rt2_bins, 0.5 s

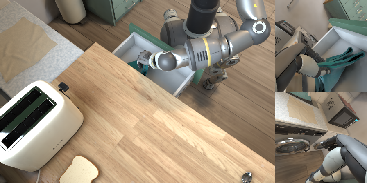R 550 23 1115, 1 0 -100, 100 0 1, 81, tips 13 -10 103, 18 89 104, 3 89 105, -11 90 102, -24 88 86. L 423 431 869, 10 -12 -99, -63 76 -15, 4, tips 17 -28 106, 18 -45 106, 4 -43 106, -11 -38 102, -23 -39 92. Camera 481 965 1696, -1 -43 -90, -99 9 -4

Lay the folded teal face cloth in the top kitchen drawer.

0 128 128 128 128 128 128 0 128 128 128 128 128 128 128 128 128 128 128 128 128 128 128 115 135 117 107 109 129 255 128 128 128 128 128 128 128 128 128 128 128 128 128 128 128
